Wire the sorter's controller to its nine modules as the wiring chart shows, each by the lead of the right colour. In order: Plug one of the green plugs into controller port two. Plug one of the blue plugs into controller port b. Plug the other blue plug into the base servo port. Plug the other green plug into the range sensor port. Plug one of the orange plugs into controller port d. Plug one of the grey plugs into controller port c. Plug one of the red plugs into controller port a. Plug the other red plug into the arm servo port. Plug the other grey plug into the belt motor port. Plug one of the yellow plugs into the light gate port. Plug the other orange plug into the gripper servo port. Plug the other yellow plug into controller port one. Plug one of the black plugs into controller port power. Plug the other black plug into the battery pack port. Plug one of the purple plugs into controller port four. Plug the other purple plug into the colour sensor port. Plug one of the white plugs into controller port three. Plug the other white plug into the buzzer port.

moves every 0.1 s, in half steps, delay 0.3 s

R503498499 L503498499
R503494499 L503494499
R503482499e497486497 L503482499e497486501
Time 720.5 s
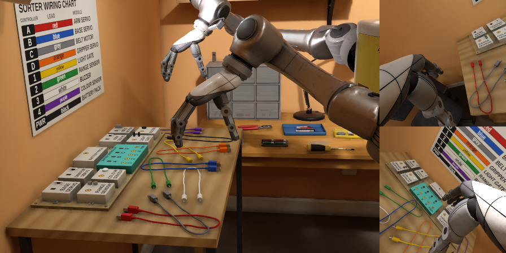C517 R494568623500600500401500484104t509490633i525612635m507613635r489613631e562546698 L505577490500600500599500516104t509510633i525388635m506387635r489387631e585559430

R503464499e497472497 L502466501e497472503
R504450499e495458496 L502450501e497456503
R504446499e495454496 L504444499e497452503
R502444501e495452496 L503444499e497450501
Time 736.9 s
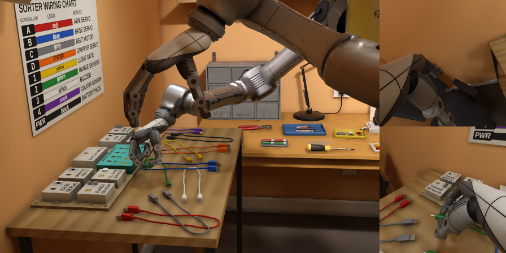C517 R465620560507584446401500487000t518539622i520561623m507549567r489547560e557581646 L488551444500600500598500520104t509510633i525388635m506387635r489387631e570534388

R492442510551496510500t502517493i503484490
R491440516557496512500t502520491i504481488
R488446523559498513500t503523490i505478486
R484454529559498513500t503525487i505476484e441450481
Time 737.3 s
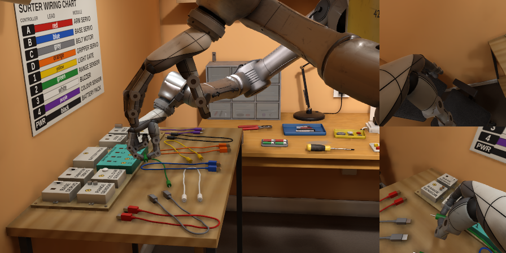C517 R463613562503594467401498486000t518539621i519561623m507549567r489547560e551577646 L488551444500600500598500520104t509510633i525388635m506387635r489387631e570534388

R481464534559496513500t503528486i506474482
R479474539558498515500t503528486
R478484541558498515500t503528486
R478494543558498515500t504528485
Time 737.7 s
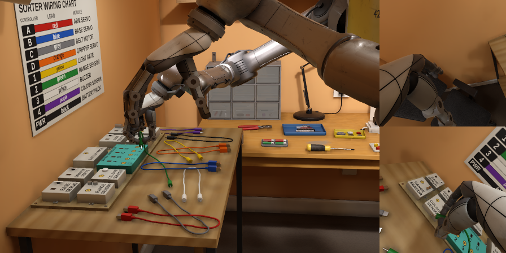C517 R460604568494600507402495483000t518540621i519561623m507549567r489547560e540567643 L488551444500600500598500520104t509510633i525388635m506387635r489387631e570534388

R477500545558500515500t503528485
R477508545558500517500t503528485
R477516545558500517500t503528485e481500475
R476526547554500515500t503528485e483502475
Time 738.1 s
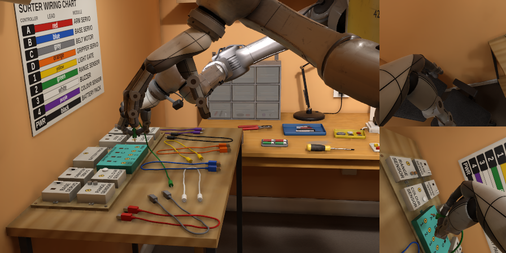C517 R454601579484588545402493479000t518540622i519561623m507549567r489547560e533562639 L488551444500600500598500520104t509510633i525388635m506387635r489387631e570534388

R478540548548500515500t503525487i505477484e490510478
R480556542534500511500t503526486i506476483
R488568532521500507500t503528485i506474482
R493562521513500504500t503528485
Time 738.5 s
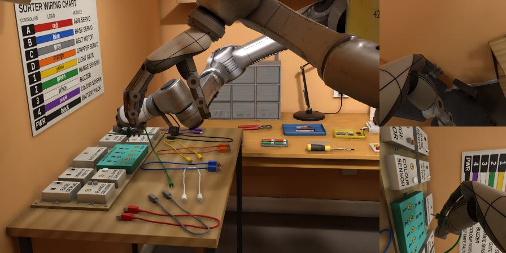C517 R449604590476561575403491477000t518540622i519561623m507549567r489547560e529561634 L488552444500600500598500520104t509510633i525388635m506387635r489387631e570534388

R497546510507498504500t503528485
R501524504t503528485
Rt502523489i504479487
R503498499500500500500t501518492i503484491m500501498r499501498
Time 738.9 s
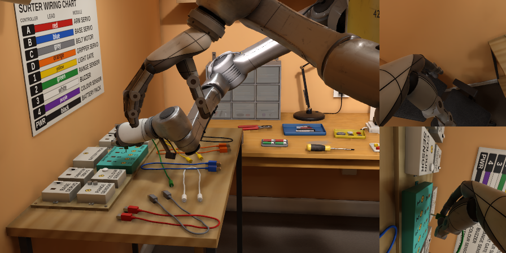C517 R446616596474548584404490475000t518540621i519561623m507549567r489547560e530566631 L488551444500600500598500520104t509510633i525388635m506387635r489387631e570534388

Rt501512495i502489494
Rt501512495m500500499r500500499
Rt501512495m500499501r500500501
Rt501512495
